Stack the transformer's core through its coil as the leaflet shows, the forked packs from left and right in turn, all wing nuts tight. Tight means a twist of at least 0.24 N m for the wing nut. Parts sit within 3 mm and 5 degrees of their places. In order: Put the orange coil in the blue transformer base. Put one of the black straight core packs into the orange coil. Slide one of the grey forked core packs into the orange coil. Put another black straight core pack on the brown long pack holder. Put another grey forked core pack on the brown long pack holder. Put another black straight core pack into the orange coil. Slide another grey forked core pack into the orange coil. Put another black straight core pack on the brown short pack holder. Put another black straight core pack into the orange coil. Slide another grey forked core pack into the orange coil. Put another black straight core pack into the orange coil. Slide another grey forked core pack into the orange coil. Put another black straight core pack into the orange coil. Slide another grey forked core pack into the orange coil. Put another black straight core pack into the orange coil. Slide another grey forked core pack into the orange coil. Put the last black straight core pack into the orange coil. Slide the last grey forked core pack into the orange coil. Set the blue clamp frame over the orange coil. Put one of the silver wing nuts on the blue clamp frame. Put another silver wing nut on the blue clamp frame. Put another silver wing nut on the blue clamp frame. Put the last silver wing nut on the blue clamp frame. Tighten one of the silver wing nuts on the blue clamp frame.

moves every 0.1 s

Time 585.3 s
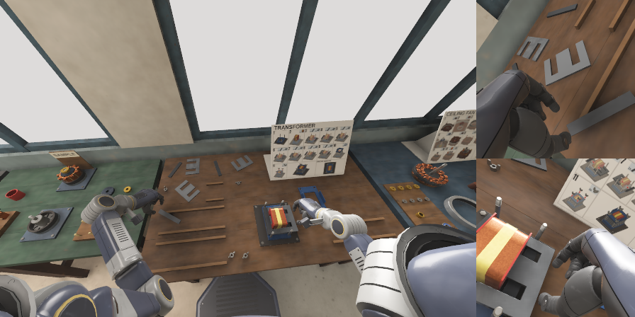C549 R566669317482598499490500600024t515520624i515574625m506543574r490541566l479539559e593613215 L414668326500600500457500410018t515476624i515430626m506457574r490460566l479460559e447635248

R504510500
R501510499
R499508499
R499505499
hold
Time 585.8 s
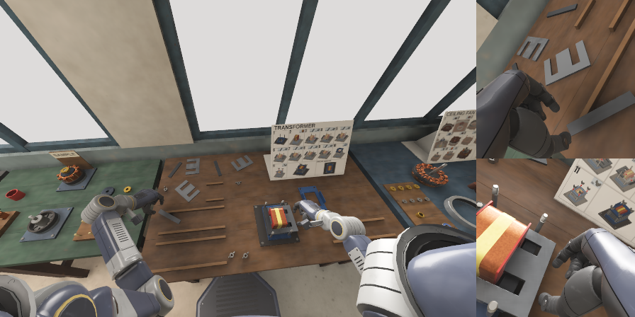C549 R567673317482598499490500600024t515520624i515574625m506543574r490541566l479539559e593614215 L414668326500600500457500410018t515476624i515430626m506457574r490460566l479460559e447635248

R500501499
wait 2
R499501499500501500500
R498501499
R496501499500501500500
R495501499
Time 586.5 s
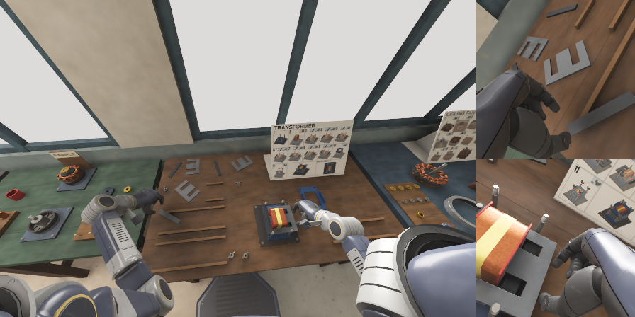C549 R566673317482598499492500600024t515520624i515574625m506543574r490541566l479539559e592614215 L414668326500600500457500410018t515476624i515430626m506457574r490460566l479460559e447635248

R494501499500501500500
R495501499
R495501499
R495501499
R494501499
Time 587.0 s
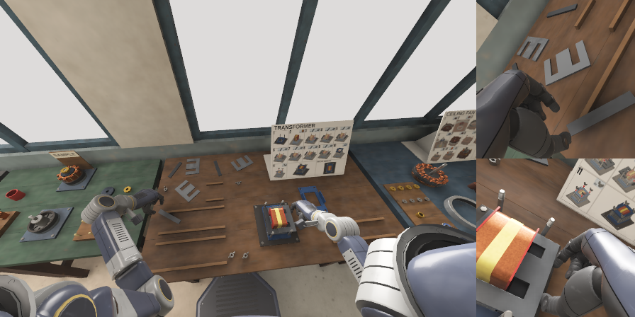C549 R564673317482598499492500600024t515520624i515574625m506543574r490541566l479539559e590616215 L414668326500600500457500410018t515476624i515430626m506457574r490460566l479460559e447635248

R494501499
R495501499
R495501499
R494501499
R495500499
